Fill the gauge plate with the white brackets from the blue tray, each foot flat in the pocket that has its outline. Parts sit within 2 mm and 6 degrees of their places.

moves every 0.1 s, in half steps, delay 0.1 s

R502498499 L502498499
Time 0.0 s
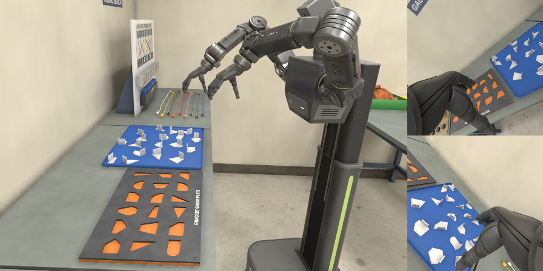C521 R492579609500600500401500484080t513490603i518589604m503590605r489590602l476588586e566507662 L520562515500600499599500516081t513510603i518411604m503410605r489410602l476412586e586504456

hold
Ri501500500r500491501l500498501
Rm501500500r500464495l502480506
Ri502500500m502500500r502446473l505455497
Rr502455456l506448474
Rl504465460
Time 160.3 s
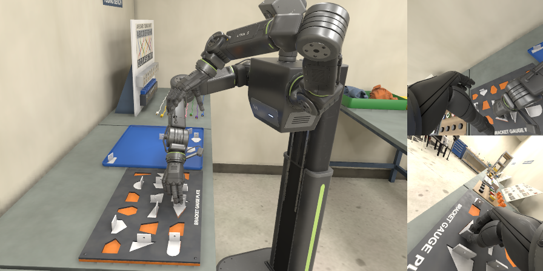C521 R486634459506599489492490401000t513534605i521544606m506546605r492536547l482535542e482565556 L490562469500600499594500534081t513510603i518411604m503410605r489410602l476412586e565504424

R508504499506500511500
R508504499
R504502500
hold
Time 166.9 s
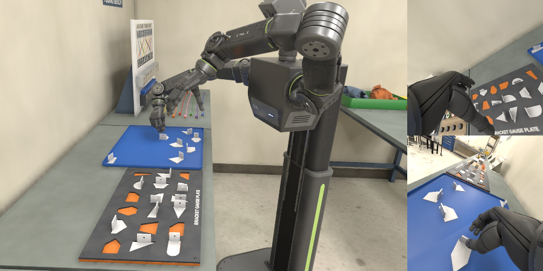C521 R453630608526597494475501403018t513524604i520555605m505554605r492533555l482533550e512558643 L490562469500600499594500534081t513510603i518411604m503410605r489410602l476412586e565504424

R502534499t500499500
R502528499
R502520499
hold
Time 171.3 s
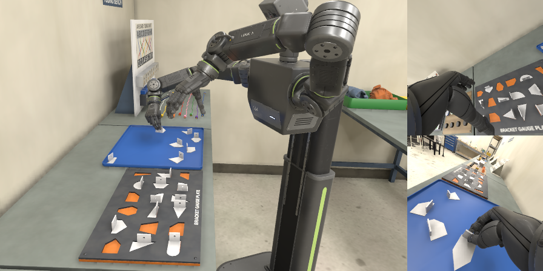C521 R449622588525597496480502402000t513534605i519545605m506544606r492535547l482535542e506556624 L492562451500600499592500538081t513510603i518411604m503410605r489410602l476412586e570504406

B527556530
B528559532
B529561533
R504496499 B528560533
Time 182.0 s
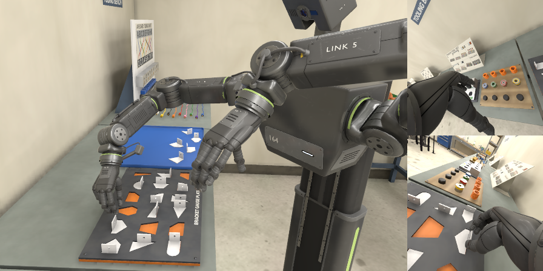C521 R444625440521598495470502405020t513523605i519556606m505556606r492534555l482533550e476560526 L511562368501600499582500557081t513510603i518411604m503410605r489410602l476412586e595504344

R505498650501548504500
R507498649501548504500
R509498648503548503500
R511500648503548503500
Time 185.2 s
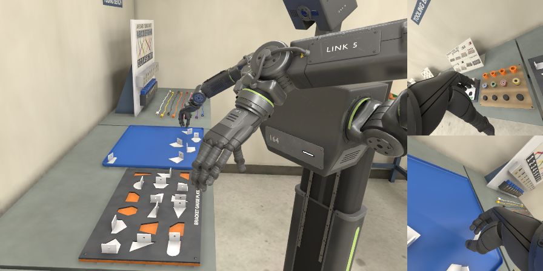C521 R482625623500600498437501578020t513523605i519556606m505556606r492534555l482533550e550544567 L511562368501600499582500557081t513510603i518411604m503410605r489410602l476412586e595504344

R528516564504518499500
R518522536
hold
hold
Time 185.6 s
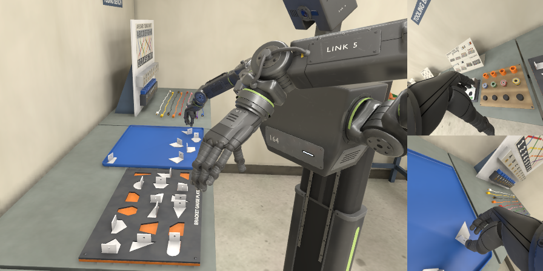C521 R485628631500600499443501582020t513523605i519556606m505556606r492534555l482533550e548549568 L511562368501600499582500557081t513510603i518411604m503410605r489410602l476412586e595504344

hold
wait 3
R499500498
hold
hold
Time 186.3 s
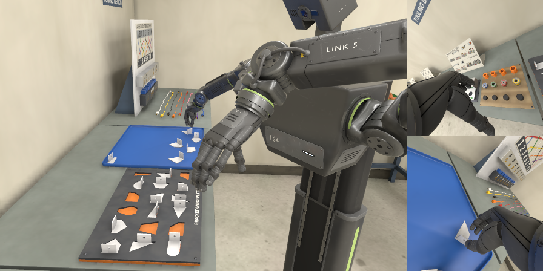C521 R485629631500600500443500583020t513523605i519556606m505556606r492534555l482533550e547549568 L511562368501600499582500557081t513510603i518411604m503410605r489410602l476412586e595504344

R501498497
hold
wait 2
R504508499t500506500i501494500m500494500
R506520498
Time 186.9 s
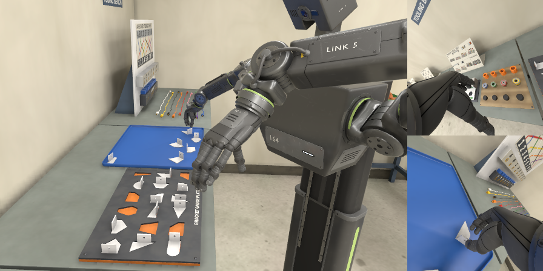C521 R485629631500600500444500583018t513524605i520555606m505555606r492534555l482533550e547549568 L511562368501600499582500557081t513510603i518411604m503410605r489410602l476412586e595504344

R504530499t500506500i500494500m500494500
R503532497t500506499i500493499m500494499
R501526497t500506500i500494500m500494500
R502520499t500505500i500494500m500494500
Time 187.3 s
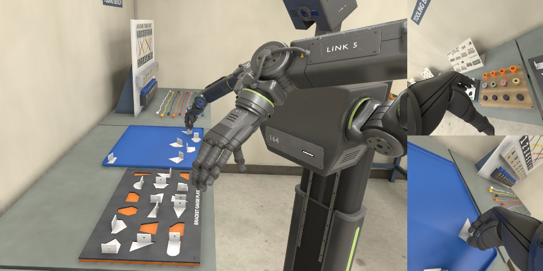C521 R485634631500600500444500583002t513532605i520547605m505547606r492534555l482533550e546552568 L511562368501600499582500557081t513510603i518411604m503410605r489410602l476412586e595504344

Rt500504500i500495500m500495500
R502506499t500504498i499498499m500498498
Rt501509496i498496498m500496497r500500498l500500499
Rt502514494i498494497m500495496l500500498
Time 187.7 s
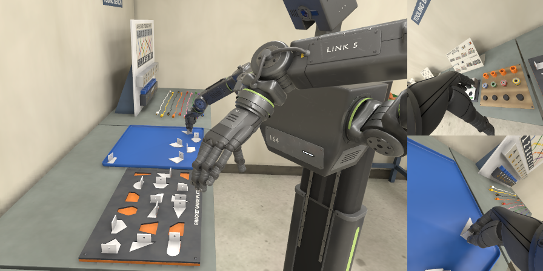C521 R485635631500600500443500582000t512532605i520543606m505545605r492534555l482533550e546553568 L511562368501600499582500557081t513510603i518411604m503410605r489410602l476412586e595504344

Ri499496497r500500497
R502496499l501500498
R502476499r500500498l501500498
R499450496502498499500r500500498
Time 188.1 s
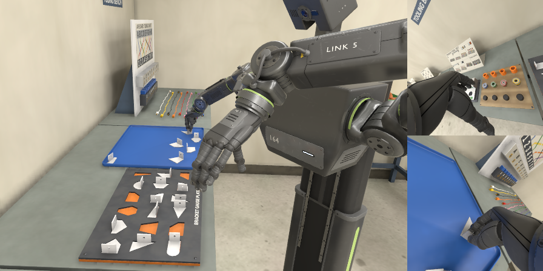C521 R485635631500600500443500582000t513534604i520544605m506545605r492534552l483533547e546554568 L511562368501600499582500557081t513510603i518411604m503410605r489410602l476412586e595504344

R484428480501492502500
R465418464501484502500i498493497m499494497r500500498l500500498
R448434447501470504500
R436460439501460504500
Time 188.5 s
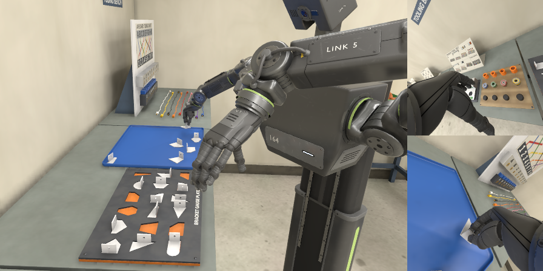C521 R481624627500600500438499578000t513534604i520545605m506545605r492534550l483533545e548545567 L511562368501600499582500557081t513510603i518411604m503410605r489410602l476412586e595504344

R432482434500452504500t501511496r500500498l500501498
R431492432500448504500
R434496429500446504500
R438496425500446506500
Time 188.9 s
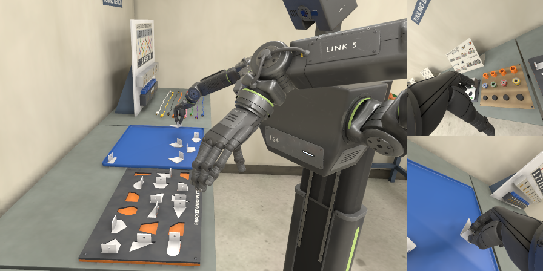C521 R471622618498600500421498562000t513534604i520545605m506545605r492534548l482534543e548546568 L511562368501600499582500557081t513510603i518411604m503410605r489410602l476412586e595504344

R441496422500448506500i499494498r499501499l500501499
R442496421498448507500
R447498417498448505500
R451498416498446505500
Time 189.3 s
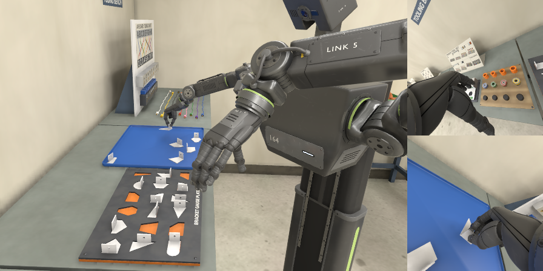C521 R460621604495600499406496533000t513534604i520545605m506545605r491535547l482535542e548554568 L511562368501600499582500557081t513510603i518411604m503410605r489410602l476412586e595504344

R457498414498446505500r500501499
R462498412498446505500
R468498409498448505500
R475496407498448505500
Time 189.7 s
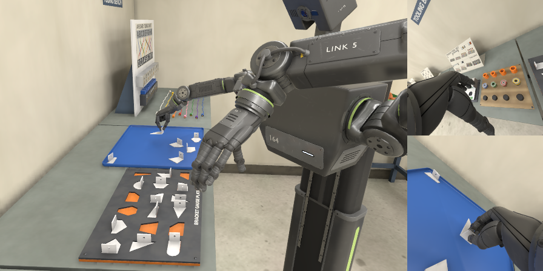C521 R453622590494600497400494504000t513534604i520545605m506545605r491536547l482535542e546560567 L511562368501600499582500557081t513510603i518411604m503410605r489410602l476412586e595504344

R483496404497448503500
R489496404497448503500
R498498404495446504500
R506498404494446502500
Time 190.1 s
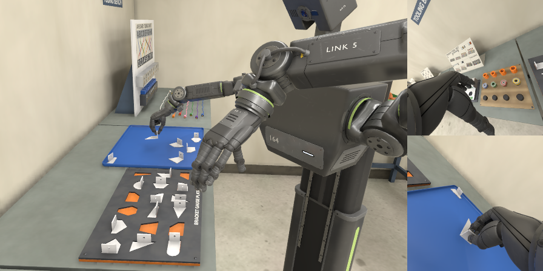C521 R451621575493600493403492475000t513534604i520545605m506545605r491536547l482535542e545564567 L511562368501600499582500557081t513510603i518411604m503410605r489410602l476412586e595504344

R515498404494446502500
R522498404494448502500
R531498407494448502500
R538498409494448502500
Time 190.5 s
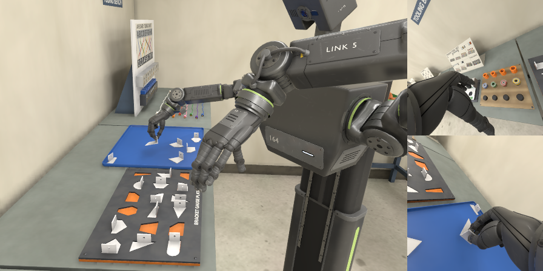C521 R453621560494599489415489449000t513534604i520545605m506545605r491536547l482535542e546567566 L511562368501600499582500557081t513510603i518411604m503410605r489410602l476412586e595504344

R543498411496446500500
R548500413496446500500
R552500416496448500500
R557500419494448500500
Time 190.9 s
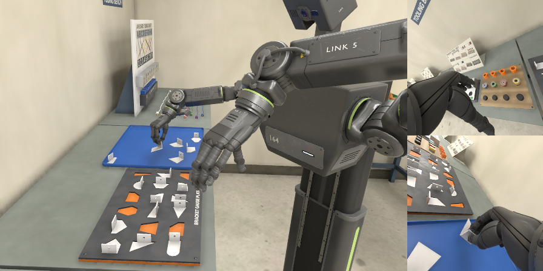C521 R460621545497599486433488426000t513534604i520545605m506545605r491536547l482535542e547568566 L511562368501600499582500557081t513510603i518411604m503410605r489410602l476412586e595504344

R560498422494448500500
R565498424493446498500
R567498428495446498500e501484504
R569498429495448498500e495462508
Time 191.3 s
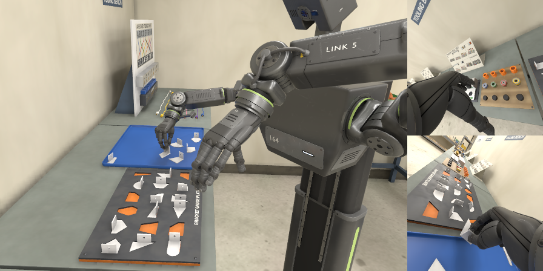C521 R469621533501599483457485411000t513534604i520545605m506545605r491536547l482535542e549569565 L511562368501600499582500557081t513510603i518411604m503410605r489410602l476412586e595504344

R572500430495448498500e491452510
R573502432496450495500e492464507
R572514436497456497500e497482503
R568526442497464497500t502511496r500501500
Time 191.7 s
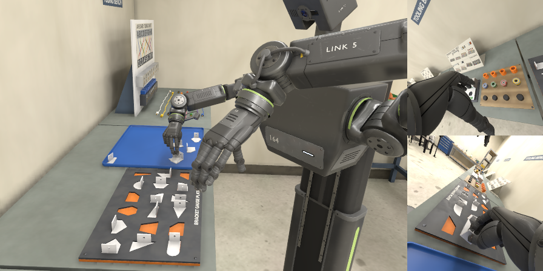C521 R480622522507598482483484403000t513534604i520545605m506545605r491536547l482535542e548563567 L511562368501600499582500557081t513510603i518411604m503410605r489410602l476412586e595504344

R551540459
R532546477
R516536492499496498500
hold
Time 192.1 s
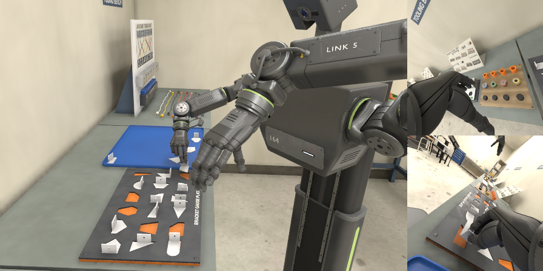C521 R486628517509598482493483402000t513534604i520545605m506545605r492536547l482535542e547564567 L511562368501600499582500557081t513510603i518411604m503410605r489410602l476412586e595504344

hold
R502500499
hold
hold
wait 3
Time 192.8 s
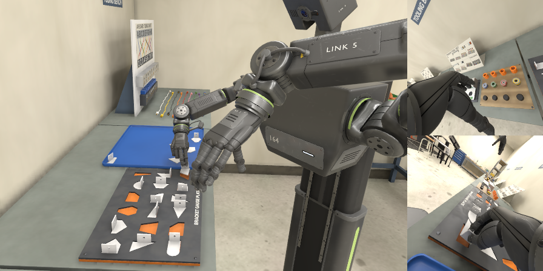C521 R486629517510598482493483402000t513534604i520545605m506545605r492536547l482535542e547564567 L511562368501600499582500557081t513510603i518411604m503410605r489410602l476412586e595504344

R503504501500494504500
R503508501497490508500
R503512501
R503512501498494505500
R503514501
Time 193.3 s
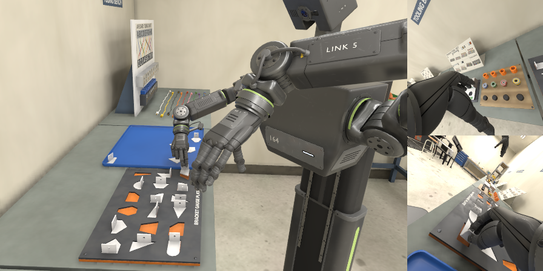C521 R486631517508598481497481402000t513534604i520545605m506545605r492536547l482535542e547566566 L511562368501600499582500557081t513510603i518411604m503410605r489410602l476412586e595504344

R503514501
R501510502
R500506504
R500502504501500504500
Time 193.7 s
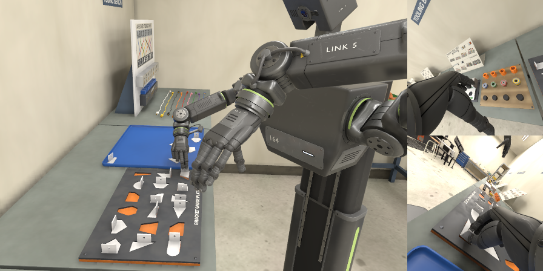C521 R486633517507598481498481402000t513534604i520545605m506545605r492536547l482535542e546566566 L511562368501600499582500557081t513510603i518411604m503410605r489410602l476412586e595504344

R503500501505500509500
R506500498507500512500
R507500497507500512500
R507502495507500512500
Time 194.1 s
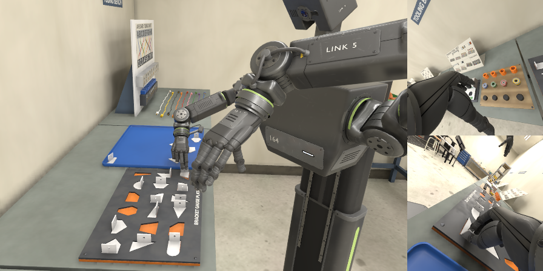C521 R486634518503599484499484401000t513534604i520545605m506545605r492536547l482535542e548566566 L511562368501600499582500557081t513510603i518411604m503410605r489410602l476412586e595504344

R509504495504500511500e511490500
R507504495
hold
R503500497501500502500
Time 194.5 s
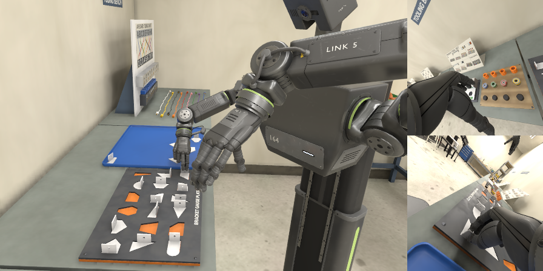C521 R487634517498599486500486401000t513534604i520545605m506545605r492536547l482535542e549565566 L511562368501600499582500557081t513510603i518411604m503410605r489410602l476412586e595504344

hold
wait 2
Rt501506498i499497499m499497499
Rt500501500i500500501m500499500
Rt500499500i500501500m500501500
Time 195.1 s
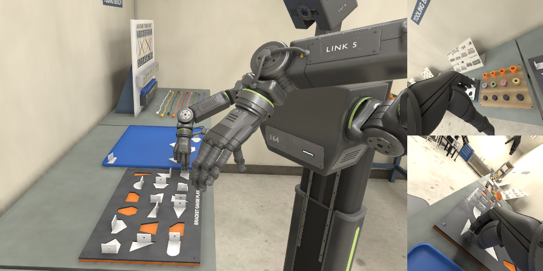C521 R487634517497599486500486401000t513534604i520545606m505545605r492536547l482535542e549564566 L511562368501600499582500557081t513510603i518411604m503410605r489410602l476412586e595504344

R502500499t500498500i500502500m500502500
Rt500498500i500503499m500503500
Rt500498500i500503500m500503500
Rt500491500i500509500m500508500r500499503l500498502
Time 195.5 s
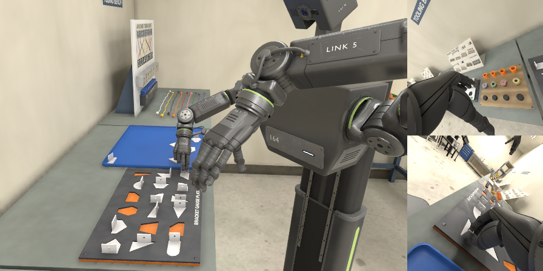C521 R487635517497599486500486401004t513531604i520548605m506548605r492536547l482535542e549565566 L511562368501600499582500557081t513510603i518411604m503410605r489410602l476412586e595504344

Rt500492500l500498504
Rm500506500r500498506l500499503
Rr500500504l500499505
hold
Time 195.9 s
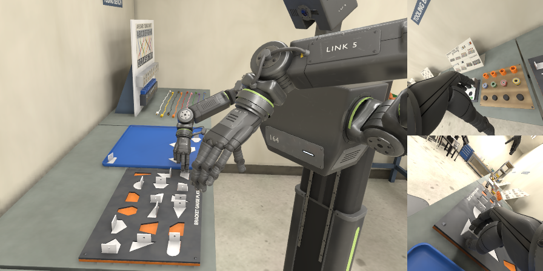C521 R487635517497599486500486401018t513524604i520555606m506555605r492535550l482533545e549565566 L511562368501600499582500557081t513510603i518411604m503410605r489410602l476412586e595504344

Rr500500502
hold
Rl501500501
R503488501r500500501
R503472501
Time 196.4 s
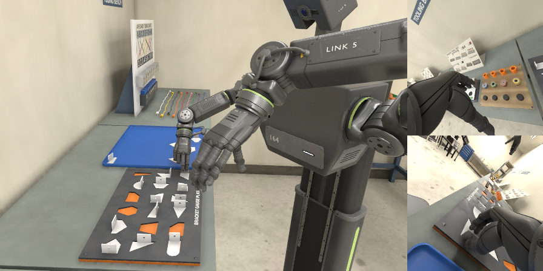C521 R487635517497599486500486401020t513523604i520556606m506556605r492535554l482532549e549564566 L511562368501600499582500557081t513510603i518411604m503410605r489410602l476412586e595504344

R502446499r500499501
R504422499
R504402499
R503392501
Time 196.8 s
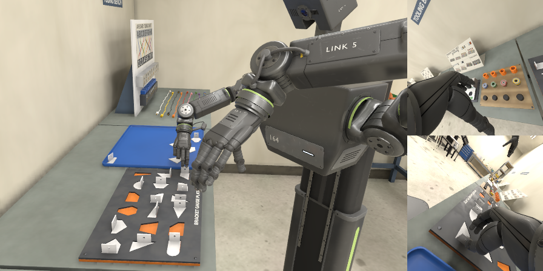C521 R487628517497599486500486401020t513523604i520556606m506556605r492534555l482532550e551562567 L511562368501600499582500557081t513510603i518411604m503410605r489410602l476412586e595504344

R504406500
R504438499e507472502
Re503484501
hold
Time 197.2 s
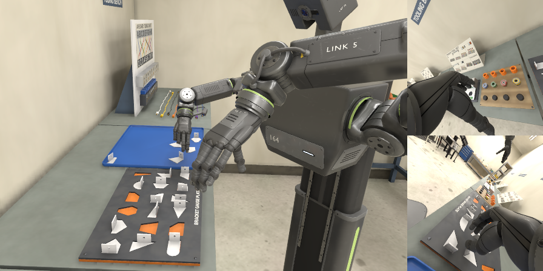C521 R487612517497599487500487401020t513523604i520556606m506556605r492534555l482532550e554556567 L511562368501600499582500557081t513510603i518411604m503410605r489410602l476412586e595504344

hold
hold
hold
R500498504502502499500
R496498517507508497500
